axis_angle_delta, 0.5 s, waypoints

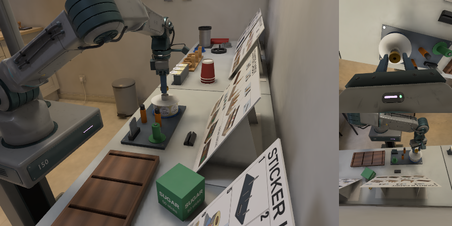R 375 370 881, -2 1 -100, 39 -92 -2, 40. Camera 745 -404 1235, -37 80 -48, 92 38 -6

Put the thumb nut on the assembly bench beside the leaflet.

position: -0.1 0.1 0.0; rotation: -0.02 0.01 -1.00 62.5
